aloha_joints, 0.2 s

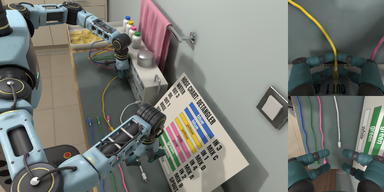R joints 75 83 -76 112 88 -90 29, 417 -384 910, 0 0 -100, 100 0 0, 24, tips 19 -20 109, 19 20 109, -19 20 109, -19 -20 109. L joints 76 39 -90 94 77 -81 -36, 501 156 821, 4 0 -100, 3 100 0, 1, tips 19 8 109, 19 -10 109, -19 -12 109, -19 12 109. Torso joints 655. Base. Camera 224 -723 1590, 31 65 -69, 93 -34 10
[1.328, 0.684, -1.563, 1.634, 1.336, -1.413, -0.630, 0.01, 0.019, 0.008, 0.109, 0.019, -0.010, 0.109, -0.019, -0.012, 0.109, -0.019, 0.012, 0.109, 1.311, 1.441, -1.328, 1.948, 1.531, -1.566, 0.504, 0.22, 0.019, -0.020, 0.109, 0.019, 0.020, 0.109, -0.019, 0.020, 0.109, -0.019, -0.020, 0.109, 0.655, 0.000, 0.000, 0.000]

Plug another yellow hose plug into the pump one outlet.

[1.327, 0.690, -1.564, 1.647, 1.331, -1.411, -0.623, 0.15, 0.019, 0.018, 0.109, 0.019, -0.018, 0.109, -0.019, -0.018, 0.109, -0.019, 0.018, 0.109, 1.311, 1.442, -1.328, 1.949, 1.531, -1.565, 0.504, 0.22, 0.019, -0.020, 0.109, 0.019, 0.021, 0.109, -0.019, 0.021, 0.109, -0.019, -0.021, 0.109, 0.655, 0.000, 0.000, 0.000]
